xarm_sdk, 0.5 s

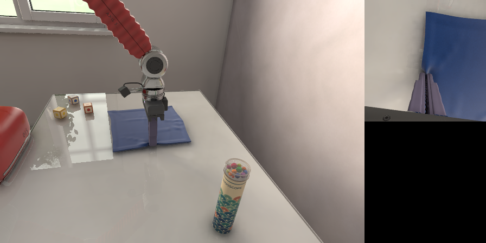R 573 16 15, 0 0 -100, -4 100 0, 3. Camera 493 -580 455, 25 82 -51, 97 -25 7
arm.set_servo_cartesian([573.1, 15.8, 15.2, 179.8, 0.1, -177.9])
arm.set_gripper_position(20)

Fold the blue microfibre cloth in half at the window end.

arm.set_servo_cartesian([571.2, 9.0, 29.5, 179.8, 0.0, -177.9])
arm.set_gripper_position(185)
